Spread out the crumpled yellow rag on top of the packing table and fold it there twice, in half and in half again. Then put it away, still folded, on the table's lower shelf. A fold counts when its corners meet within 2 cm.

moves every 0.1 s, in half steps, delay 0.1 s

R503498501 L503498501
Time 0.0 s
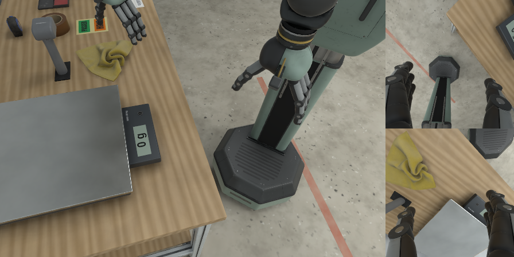C554 R447613419501600500586499450126t500425645i523574647m500574647r477574647e492523478 L543600340500600500413500550126t500576645i523426647m500426647r477426647e619517341

Ri500503499r500503499
Ri500511495r500511495
Ri500517491r500517491
Ri500520489r500520489
hold
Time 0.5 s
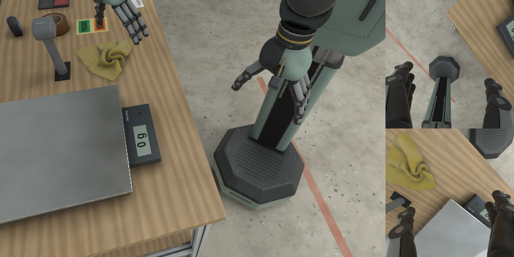C554 R447613419501600500586499450126t500425645i523585641m500574647r477585641e491523478 L542600340500600500413500550126t500576645i523426647m500426647r477426647e618517341

Ri500513491r500513491
Ri500507494r500507494
hold
Ri500504496r500504496
R503504505503492501500t500504500m500496500
R501514509504480500500t500507500m500493500
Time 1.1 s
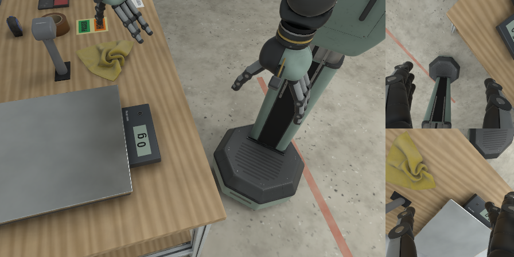C554 R447613419501600500587499450126t500424645i523599632m500574647r477599632e491523478 L542600340500600500413500550126t500576645i523426647m500426647r477426647e618517341

R496530514509462499500t500510500m500490500
R493542520512448500500t500511500m500490500
R493548523514440501500t500510500m500489500
R493550523514438501500t500508500m500489500
R494550525516438500500t500506499m500489499
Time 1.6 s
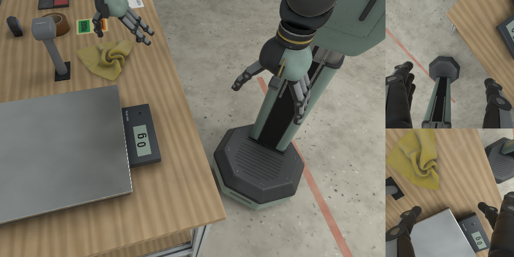C554 R445623424499599511600502491103t500438646i523599633m500559647r477599633e490522472 L542600340500600500413500550126t500576645i523426647m500426647r477426647e618517341

R494548525516440500500t500506499m500489499
R493548523514440501500t500506500m500489500
R494550525514438501500t500507500m500489500
R494550525514438501500t500508500m500488500
R493548523513440499500t500509500m500488500
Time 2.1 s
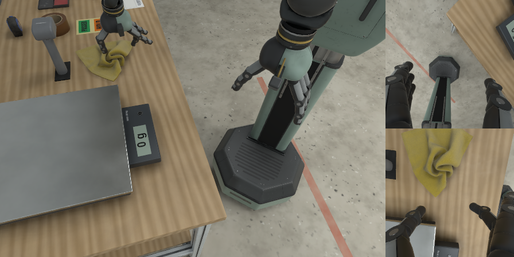C554 R442638431490597522588498548079t500446645i523599633m500543647r477599633e488523464 L542600340500600500413500550126t500576645i523426647m500426647r477426647e618517341

R489550520512450500500t500509500m500488500
R484552516509466499500t500509500m500495500
R478554510504480500500t500509500m500495500
R471554506501492502500t500509500m500496500
R474548504t500510500
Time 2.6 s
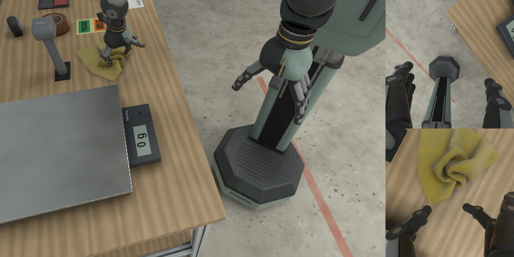C554 R437653435483595525566492575056t500458645i523599633m500531647r477599633e483528459 L543600340500600500413500550126t500576645i523426647m500426647r477426647e618517341

R480536502t500511500
R489520502t500503499i500504497m500494499r500504497
Rt500512497i500501499m500480494r500501499
Rt500502499i500504497m500501500r500504497
Rt500504500m500499500r500502498
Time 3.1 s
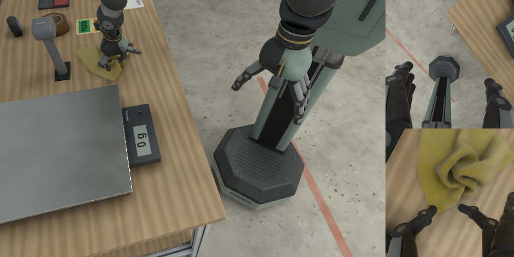C554 R432660436483595525566493575032t500469644i523600631m500519644r477600631e479535456 L542600340500600500413500550126t500576645i523426647m500426647r477426647e618517341

Rt500500501m500511503
Rr500501499
Rr500503497
R505496501i500502498
Rr500503497
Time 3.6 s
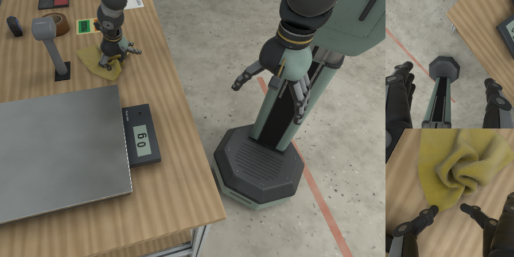C554 R432660436483595525566493574039t500470645i523601631m500527647r477601631e479535456 L542600340500600500413500550126t500576645i523426647m500426647r477426647e618517341

hold
R503496501
hold
R503498501
R503502501
R501508502
R501510502
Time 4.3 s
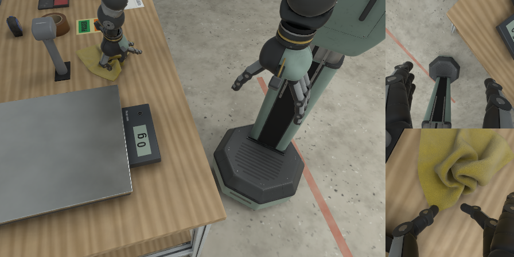C554 R433660436483595525566493574039t500470645i523601631m500528647r477601631e479535456 L542600340500600500413500550126t500576645i523426647m500426647r477426647e618517341

R504508502
R504508502
R501508502
R501510502
R501508502502500499500
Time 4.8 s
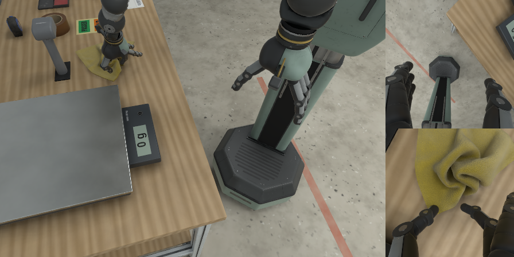C554 R432663436483595525566493574039t500470645i523601631m500528647r477601631e478537456 L542600340500600500413500550126t500576645i523426647m500426647r477426647e618517341

R502508503
R501508502
R504510502
R504510502
R503508501
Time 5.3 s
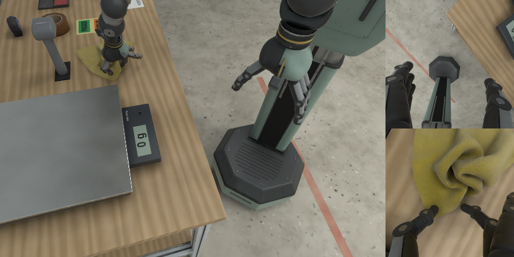C554 R432666436483595526566492574039t500470645i523601631m500528647r477601631e477539454 L542600340500600500413500550126t500576645i523426647m500426647r477426647e618517341

R502508499
R502508499
R503508501
R503498501
R504496502t500498501
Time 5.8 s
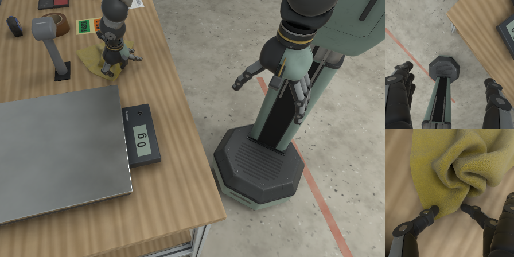C554 R432668436482595525566493574038t500472644i523601631m500528647r477601631e476541454 L543600340500600500413500550126t500576645i523426647m500426647r477426647e618517341

hold
hold
Rt500498501
hold
R505498501
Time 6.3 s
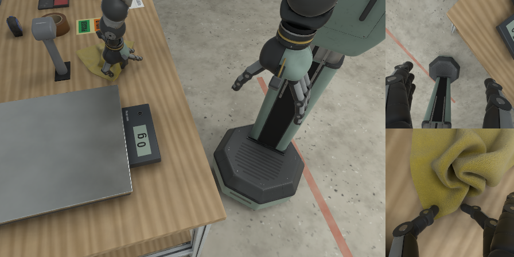C554 R432668436483595525566492574039t500471645i523601631m500528647r477601631e477540454 L543600340500600500413500550126t500576645i523426647m500426647r477426647e618517341

R519500493
R536502486
R559502477
R572500472
R577502469499498498500
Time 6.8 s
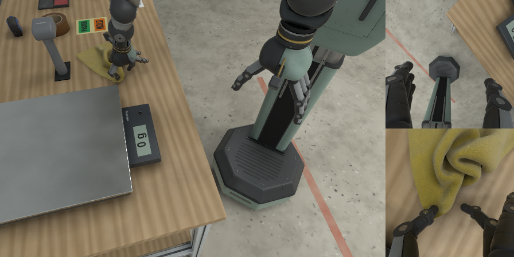C554 R441668433482595525566493574040t500470645i523601631m500528647r477601631e477539453 L543600340500600500413500550126t500576645i523426647m500426647r477426647e618517341

R576502467t500499500
R577502464
R574502461
R572502458
R571502456
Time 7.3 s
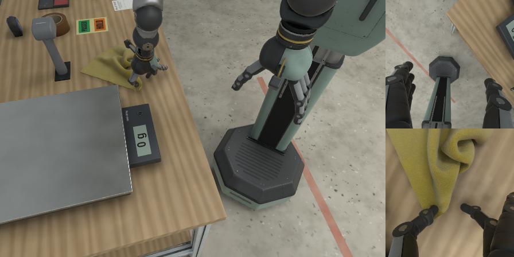C554 R460668423482595524566493575040t500470645i523601631m500528647r477601631e478537448 L543600340500600500413500550126t500576645i523426647m500426647r477426647e618517341

R570502454
R566502454t500500501
R555502463t500500501
R540502474t500500501
R523502489t500499500
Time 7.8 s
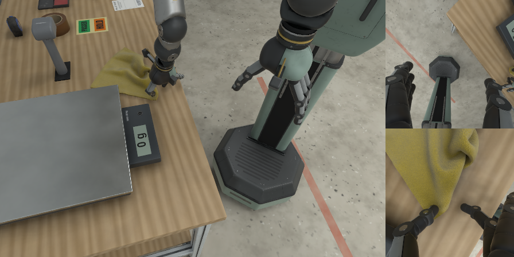C554 R475668412482595525566493575039t500470645i523601631m500528647r477601631e480537435 L543600340500600500413500550126t500576645i523426647m500426647r477426647e618517341

Rt500499500
hold
R504502500
R503494501500500500500t500498500m500502500
R501478506t500494500m500505500e495498526
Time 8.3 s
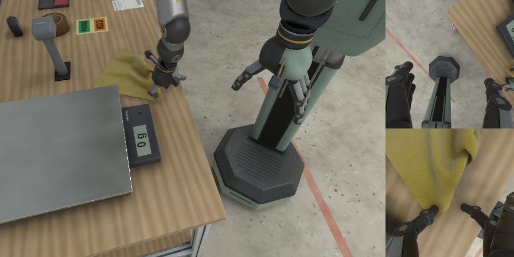C554 R476668411482595524566493575039t500470645i523601631m500528647r477601631e480537433 L542600340500600500413500550126t500576645i523426647m500426647r477426647e618517341

R496462516501494497500t500493500m500505500e490498554
R481452527497482495500t500496500e495488579
R464452537494470494500e502482598
R454462543493458492500e508482604
R447474545492452491500e515488600
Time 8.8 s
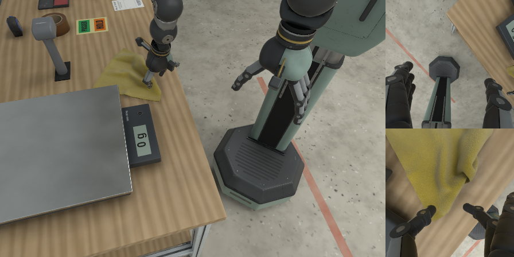C554 R471658417483597518552494585049t500465645i523601631m500532647r477601631e480534451 L542600340500600500413500550126t500576645i523426647m500426647r477426647e618517341

R441478542490450492500e517496597
R439484538491456493500
R428492528495468496500
R415500517498480497500
R405506507
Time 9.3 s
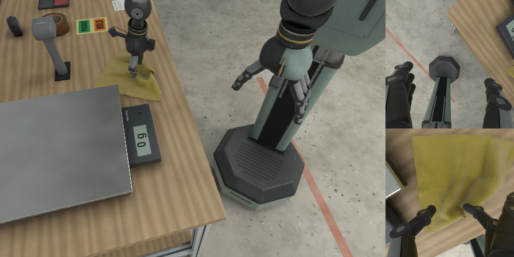C554 R452655425486599504517498599049t500465645i523601631m500533647r477601631e483533474 L543600340500600500413500550126t500576645i523426647m500426647r477426647e618517341

R403514501
R418524499
R442530499499500503500
R472530500
R494526501
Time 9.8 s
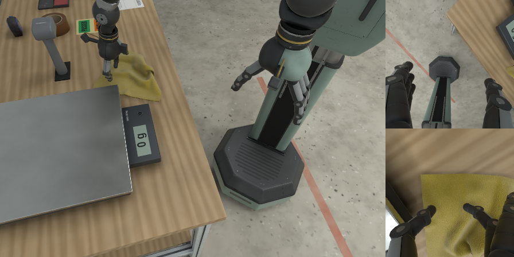C554 R431661425486599504515498599049t500465645i523601631m500533647r477601631e478540468 L542600340500600500413500550126t500576645i523426647m500426647r477426647e618517341

R503514501
hold
hold
hold
R504498502
R506502503500498500500
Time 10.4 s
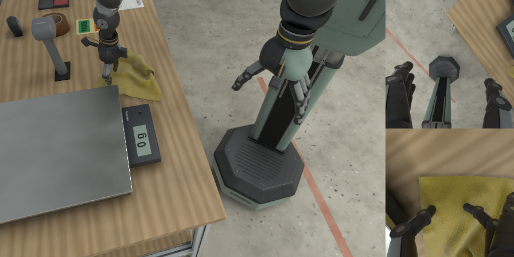C554 R430664426486599504515498599049t500465645i523601631m500533647r477601631e477543467 L542600340500600500413500550126t500576645i523426647m500426647r477426647e618517341

R508506502500496500500
R509508504499496503500
R507506505
R505506504500498500500
R504508502
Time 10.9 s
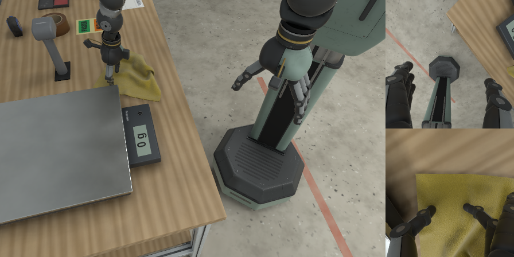C554 R431667426485599503512499599049t500465645i523601631m500533647r477601631e477543468 L542600340500600500413500550126t500576645i523426647m500426647r477426647e618517341

R503510501
R503508501
R503508501
R503510501
R503498501
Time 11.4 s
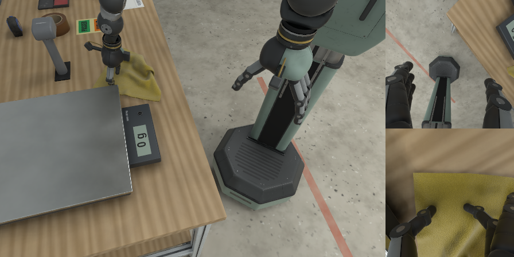C554 R432669426485599503512499599050t500466645i523601631m500533646r477601631e476545467 L543600340500600500413500550126t500576645i523426647m500426647r477426647e618517341

hold
hold
hold
R502498503
hold
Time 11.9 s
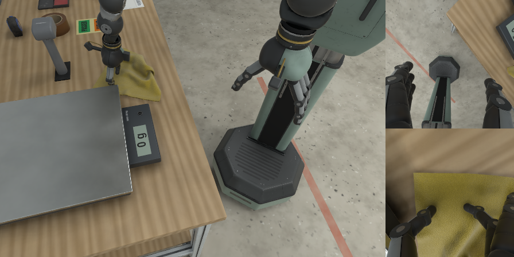C554 R432669426485599503512499599050t500466645i523601631m500533646r477601631e476545467 L543600340500600500413500550126t500576645i523426647m500426647r477426647e618517341

R505498504
R515500510
R530502520t500499500
R548502534
R561502545
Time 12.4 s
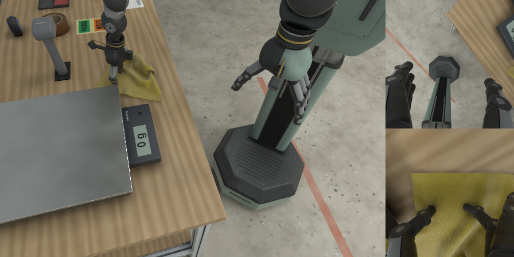C554 R435669428485599503512499599050t500465645i523601631m500532646r477601631e477544470 L542600340500600500413500550126t500576645i523426647m500426647r477426647e618517341

R567502547m500501501
R568504546
R567504547t500501501m500502501
R567504547
R567504547t500502501m500504501
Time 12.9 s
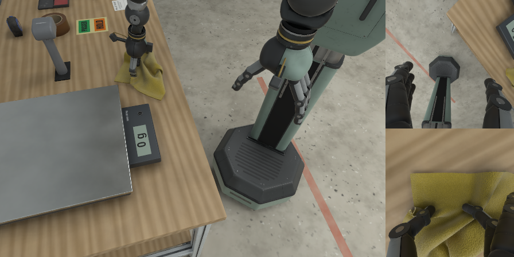C554 R452669440484599503512499599049t500464645i523601631m500531646r477601631e482538480 L543600340500600500413500550126t500576645i523426647m500426647r477426647e618517341

R570506549502500499500t500502500
R570506549
R568506548t500503500m500504501
R556504539
R542504529
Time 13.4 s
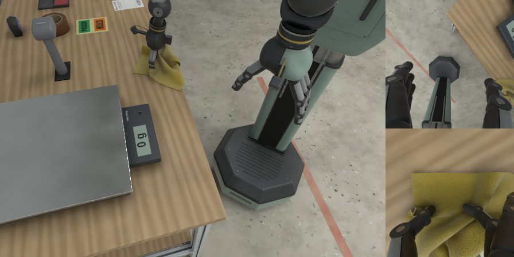C554 R468668451484599503512499599049t500465645i523601631m500532647r477601631e488530484 L543600340500600500413500550126t500576645i523426647m500426647r477426647e618517341

R523506516m500504500
R511506507t500502499
Rm500504500
hold
R506504503t500501500
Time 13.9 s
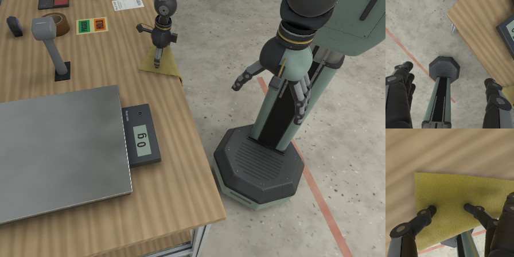C554 R472668454484599503512499599050t500466645i523601631m500534646r477601631e490529484 L543600340500600500413500550126t500576645i523426647m500426647r477426647e618517341

Rm500503501
hold
R504504502m500502501
R492504498500498500500
R477504493501494502500t500500501
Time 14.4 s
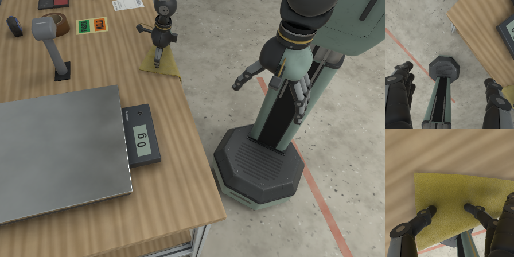C554 R472668454485599503512499599050t500466645i523601631m500534646r477601631e490529484 L543600340500600500413500550126t500576645i523426647m500426647r477426647e618517341

R458504483500492504500m500501501
R445502477500490504500t500498501
R436502475500488507500m500499500
R437502472500490507500t500497500m500498500
R438500474500490507500m500497500
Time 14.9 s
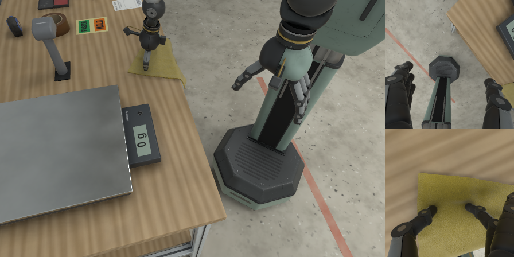C554 R458668448480598502503499600051t500467645i523601631m500536647r477601631e488532483 L542600340500600500413500550126t500576645i523426647m500426647r477426647e618517341

R441500474500488507500t500497500
R441498474500488507500m500497500
R439498475500490504500t500498500
R438498474499490505500m500498500
R441496474500488507500
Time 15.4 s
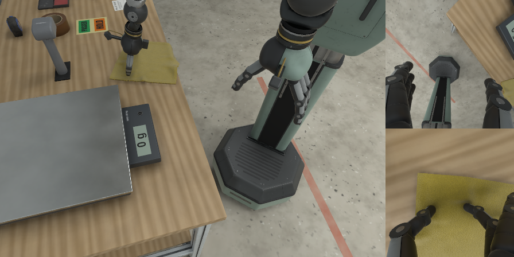C554 R441669441475597499493499600050t500465645i523601631m500533647r477601631e484538482 L543600340500600500413500550126t500576645i523426647m500426647r477426647e618517341

R442496476500488507500
R444496475500490507500
R456496480500492504500t500501500
R469496486500494504500m500501500
R485496495
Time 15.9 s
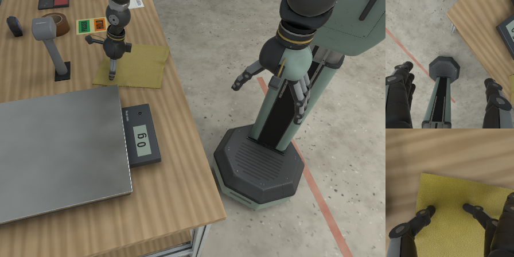C554 R426668435471596497484498599050t500464645i523601631m500532647r477601631e480544479 L542600340500600500413500550126t500576645i523426647m500426647r477426647e618517341

R497496499
hold
hold
R507478505t500502500m500498500r500502498
R515458510t500505500m500494500
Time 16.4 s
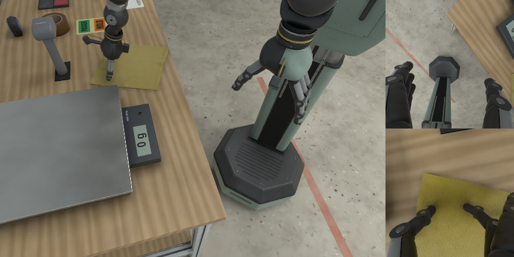C554 R425668434470595497484498599050t500465645i523601630m500533647r477601631e479545479 L543600340500600500413500550126t500576645i523426647m500426647r477426647e618517341

R537452524500504496500t500508500m500491500
R560460539500510493500t500510500m500495500
R576474551501514490500t500505500m500494500
R587488558501514486500t500505500m500496500
R591494560501516486500t500505499i500501499m500490498r500502498
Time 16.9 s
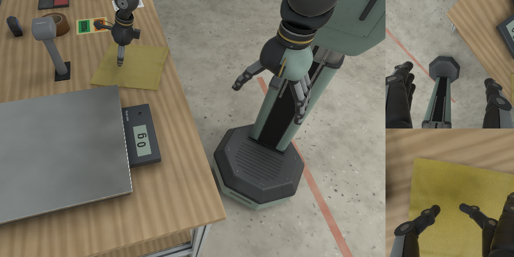C554 R439659444475597499491499600033t500473645i523601630m500525647r477600631e487532483 L543600340500600500413500550126t500576645i523426647m500426647r477426647e618517341

R588494560502516487500t500516495i500498501m500476491r500499501
R588494560501516486500t500501500i500501499m500499500r500502498
R590494559501516486500t500499501i500503497m500506502r500504497
R587494558501514486500i500504496
R581500555502514487500i500504496r500503497
